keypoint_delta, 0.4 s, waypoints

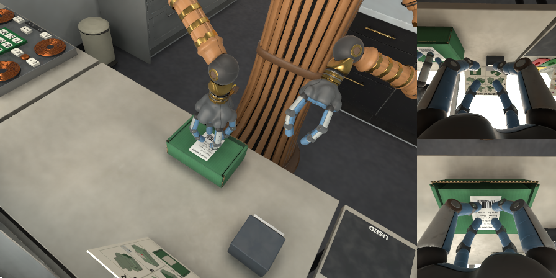R 83 767 626, -1 100 -2, 19 -2 -98, 40, tips 0 -30 179, 30 0 179, 0 30 179, -30 0 179. L 345 667 575, -38 75 -55, 88 48 4, 50, tips 0 35 179, 35 0 179, 0 -34 179, -35 0 179. Base. Camera 871, 7 78 63, 100 -10 0

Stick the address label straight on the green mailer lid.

R505516509501500501501500501t500500499i500500500m500500499r500500500 L501499501504503500496499500t500499500i500500500m500501500r499500500 B500500500
